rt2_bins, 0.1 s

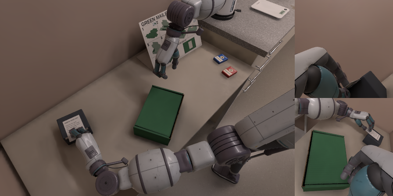R 566 250 990, -11 -19 -98, 20 96 -21, 46, tips 22 25 153, 30 91 154, 6 91 154. L 723 708 879, 85 -10 -52, -50 20 -84, 1, tips 22 -50 153, 30 -72 154, 6 -70 155. Base. Camera 284 819 1628, 34 -48 -81, -81 -59 0

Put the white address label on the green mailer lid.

0 128 128 128 128 128 128 156 128 128 128 128 128 128 128 128 128 128 128 129 128 128 128 255 128 128 128 128 129 127 128 128 128 128 128 128
